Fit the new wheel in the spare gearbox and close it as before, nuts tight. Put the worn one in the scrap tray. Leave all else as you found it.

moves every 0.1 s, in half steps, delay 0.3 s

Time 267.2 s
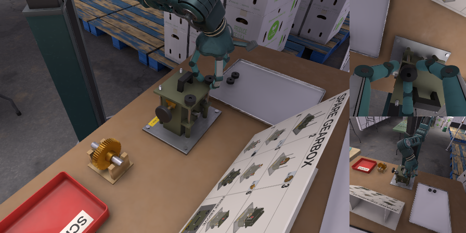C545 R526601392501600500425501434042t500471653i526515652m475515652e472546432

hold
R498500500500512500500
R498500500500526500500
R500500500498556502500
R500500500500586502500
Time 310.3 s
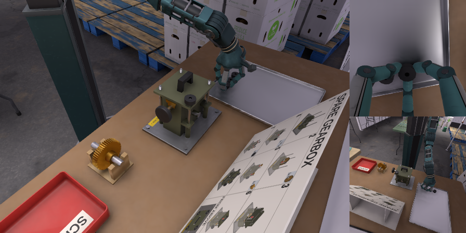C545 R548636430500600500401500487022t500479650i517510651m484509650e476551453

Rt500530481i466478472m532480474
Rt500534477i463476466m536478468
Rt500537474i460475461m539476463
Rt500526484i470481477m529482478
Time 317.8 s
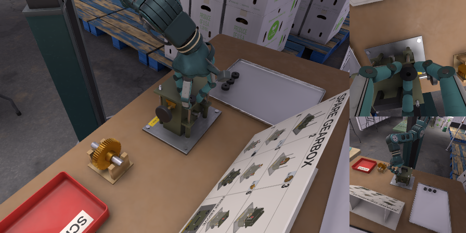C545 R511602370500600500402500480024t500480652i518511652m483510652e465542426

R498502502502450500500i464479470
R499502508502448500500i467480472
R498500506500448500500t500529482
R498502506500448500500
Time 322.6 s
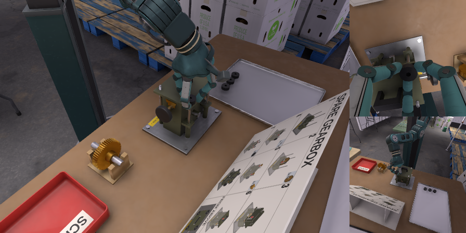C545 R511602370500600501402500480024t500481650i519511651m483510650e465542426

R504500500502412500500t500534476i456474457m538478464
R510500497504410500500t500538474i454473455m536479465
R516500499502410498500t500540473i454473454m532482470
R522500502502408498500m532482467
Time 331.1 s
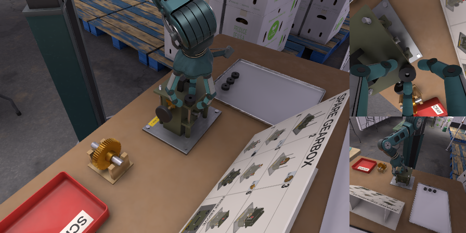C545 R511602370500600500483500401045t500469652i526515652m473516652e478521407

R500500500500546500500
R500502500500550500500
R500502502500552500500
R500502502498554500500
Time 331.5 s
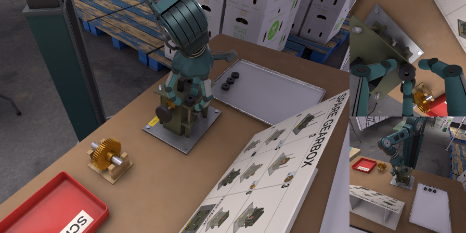C545 R511602369500600500456500410046t500468653i527516652m473516653e474527411

R502502500498556498500
R502502500498560498500
R500502500500562500500
R500502500500566500500
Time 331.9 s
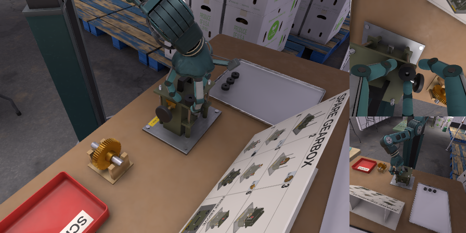C545 R511602370500600500423500436046t500468653i527516652m473516653e469535417

R500502500498556500500
R500502502498528500500
R500502500500508500500
hold
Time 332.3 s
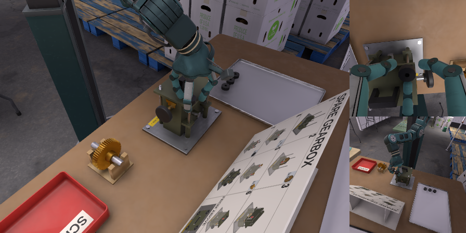C545 R511602369500600500403500477046t500468653i527516652m473515652e465541425

Rm499501500
Rt500506499i496497500m504498500
Rt500512499i491495500m509495500
Rt500512500i490494500m510494500
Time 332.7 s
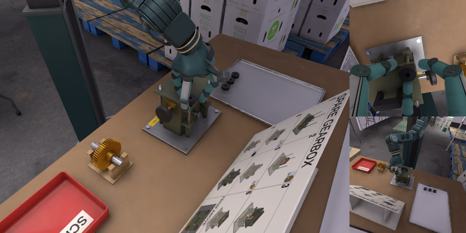C545 R511602370500600501402500481046t500468653i527516652m473515652e465542426

Rt500502499i497498499m502499499
Rt500509496i488493494m511493495
Rt500518490i477487486m522487487
Rt500525486i470483479m530482479
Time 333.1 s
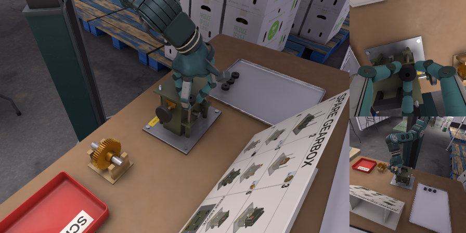C545 R511602370500600500402500480028t500478653i519511653m480512652e465542426

Rt500524487m529483480
R500498500500486500500i472484480
R500498500500460500500i472484481m528483481
R500498500500440500500
R498498500500436500500
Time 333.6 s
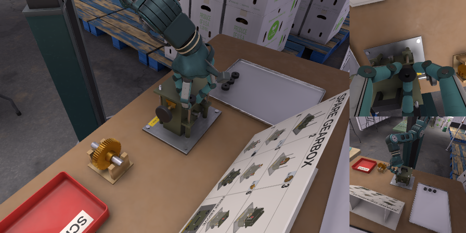C545 R510602370500600500402500479024t500480651i517510651m482510651e465541425

R498498502500440500500
R498498502500444500500
R500498500500446500500
R500498500500448502500
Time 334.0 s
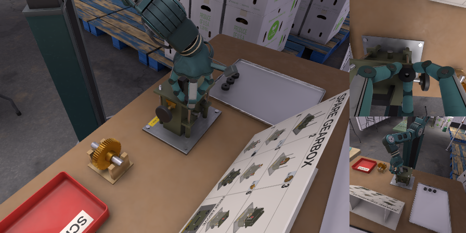C545 R511602370500600500420500440024t500480651i517510651m482510651e469536418

R498498500500450502500
R498498500500452500500
R498498500500456500500
R498498500500460500500m527483481
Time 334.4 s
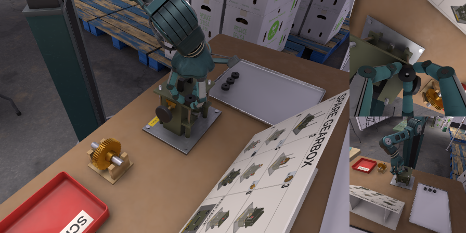C545 R511602370500600500451500413024t500480651i517510651m482510651e474528411

R498498500500468500500i473483481m527483481
R498498500500484502500i473483481m527483481
R498498498500496502500i473483481m527483481
Ri473483481m527483481
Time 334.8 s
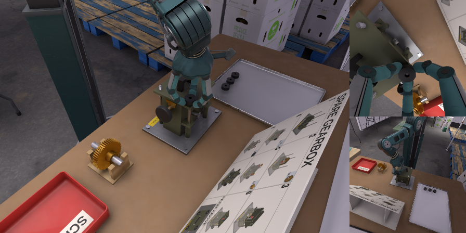C545 R511602370501600500481500402024t500480651i517510651m482510651e478521407

Ri473483481m527482481
Ri473483481m527482481
Rt500514494i484490491m516490491
Rt500501499i498499499m502499499
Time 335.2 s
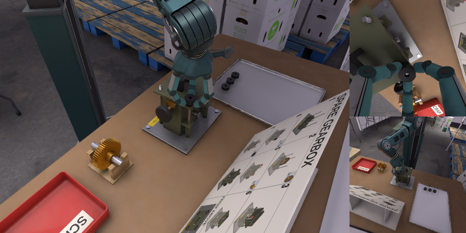C545 R511602370500600501486500401024t500480651i517510651m482510651e479520406

Rt500499500i501500500m499500500
Rt500499500i501501500m499501500
Rt500499500i501501500m499501500
Rt500498500i501501500m498501500
R500500500t500493500i507504500m494503501
Rt500492500m494503501
Rt500494501i506503501m495503501
Rt500498501
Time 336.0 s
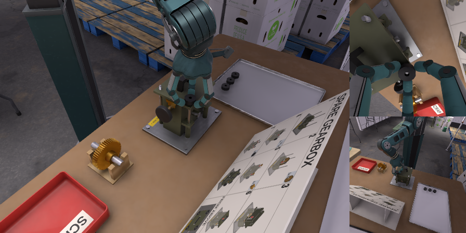C545 R510602369500600500485500401031t500475652i520512652m480512651e479520406

R500500502500506500500m498501500
R502500502500518500500
R500502502500532500500
R500502500500540500500
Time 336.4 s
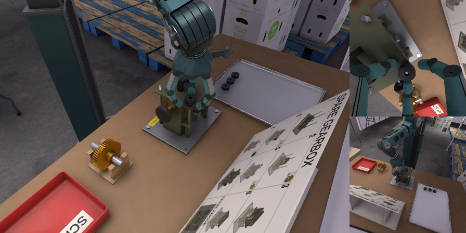C545 R511602369500600500484500401044t500469653i526515652m474515652e478521406

R500502500498546500500
R500502500498550500500
R500502500500552498500
R500502500500554498500t500499500
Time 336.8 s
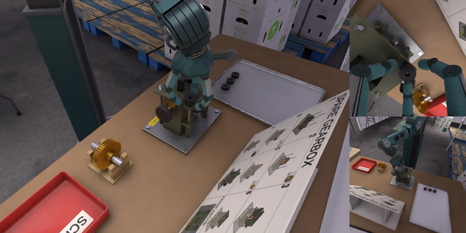C545 R511602370500600500460500408045t500469653i527515653m473515652e474527411

R500502500500558500500
R500502500498560500500
R500500500498562500500
R500500502500566500500
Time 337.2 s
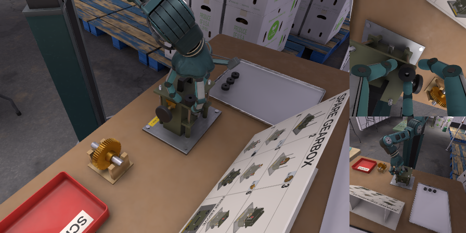C545 R511602370500600501427500432045t500469653i527515653m473515652e469535417

R500500500500556500500
R500500500498528500500
hold
R500502500500500500500
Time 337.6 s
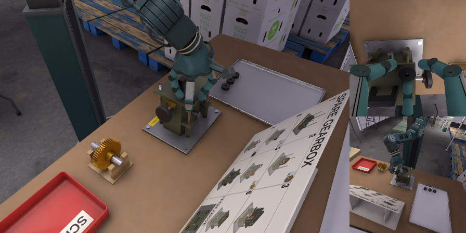C545 R510602370500600501404500473045t500468653i527515653m473515652e465541425

hold
R500500500
Rt500505500i495497500m503498501
Rt500511500i491495500m508495501
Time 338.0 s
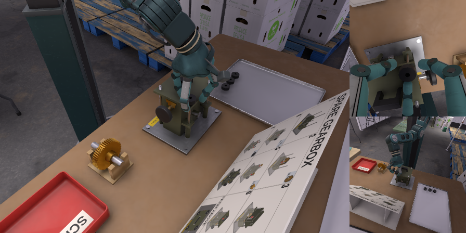C545 R511602370500600500402500480045t500468653i527515653m473515652e465542426

Rt500512500i490494500m510494501
Rt500505500i495497500m506496500
Rt500500499i496498500m505497500
Rt500510495i489493494m511494494
Rt500520491i477487486m522487487
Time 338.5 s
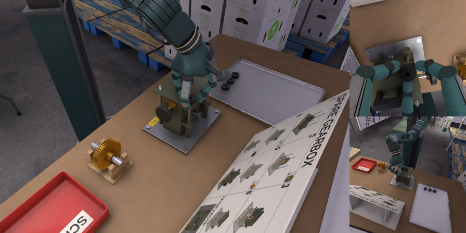C545 R511601370500600500402500480028t500477653i519511653m480511653e465542426

Rt500528485i468481476m531482477
R500500500500488500500t500522489i474485483m525485484
R500500500500460500500t500520490i476486485m524486485
R500500500500440500500
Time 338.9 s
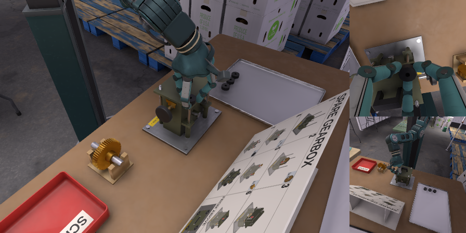C545 R511602370500600500402500480024t500479652i517510652m482510652e465542426

R498500500500436500500
R500500500500440500500t500521489i475485483m525485484
R500500498500444500500t500520490i476486484m523486485
R498498498500446500500t500522489i473484482m526484483
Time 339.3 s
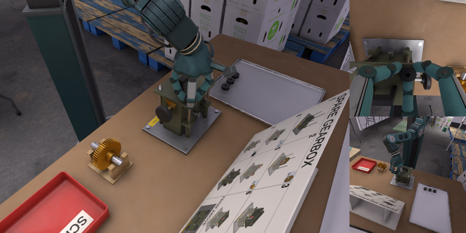C545 R511602370500600500417500445024t500479652i517510652m482510652e468537420

R498498498500448500500t500525487i471483479m529483480
R500500498500450502500t500526486i469482477m530482478
R498500498500454502500
R498500498500456500500i470482478
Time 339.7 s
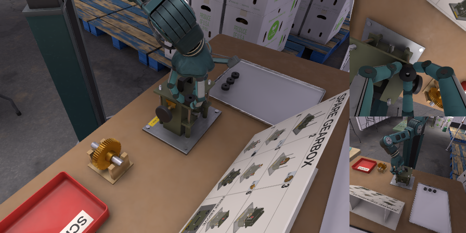C545 R511602370500600500446500416024t500479652i517510652m482510652e472531413

R498500498500458500500
R500500498500466500500
hold
hold
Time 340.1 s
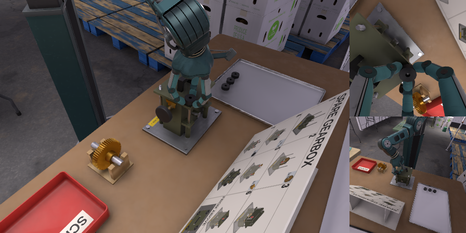C545 R511602370500600500478500402024t500479652i517510652m482510652e477523408

R498500498498500502500
hold
hold
Rt500515493i482489489m518489490
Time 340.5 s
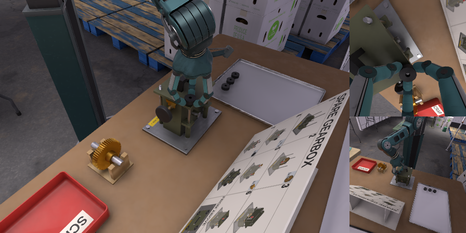C545 R511602370500600500485500401024t500480652i517510652m482510652e479521407

Rt500501499i498499499m502499499
Rt500499500i501500500m499500500
Rt500499500i501501500m499501500
Rt500499500i501501500m499501500
Rt500498500i501501500m498501500
Rt500492500i508504500m493504500
Rt500490500
Rt500490500
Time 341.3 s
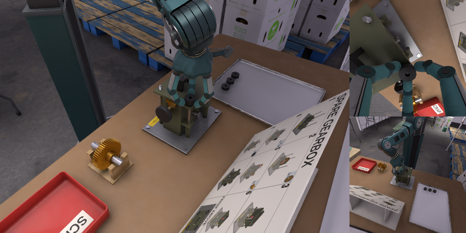C545 R511602370500600500485500401030t500476652i520511652m480511652e478521407

R502500502t500493500
R502500502500506500500
R502498502500518500500t500500501
R500498500500530500500t500504500
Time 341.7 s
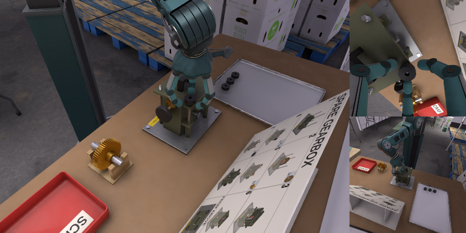C545 R510602370500600500485500401046t500466652i527515652m474515652e478521407

R498500500500540498500
R498500500500548498500t500503500
R500500500500550500500
R500500500500552500500t500501500
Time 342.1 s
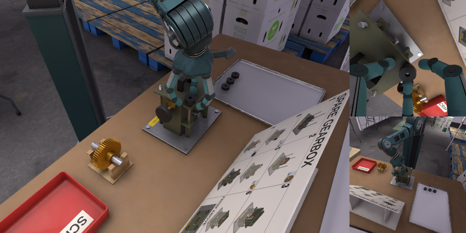C545 R511601370499600500468500405047t500466653i527516652m473515652e475526410

R500500500500554500500
R500500500500556500500
R500500500498558498500
R498500500498562498500
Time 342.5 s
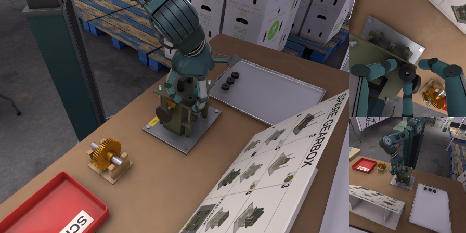C545 R510601370500600500434500425046t500468652i527516652m473515652e470534416

R498500502500566500500
R500500502500556500500
R502502502500528500500
R500502500
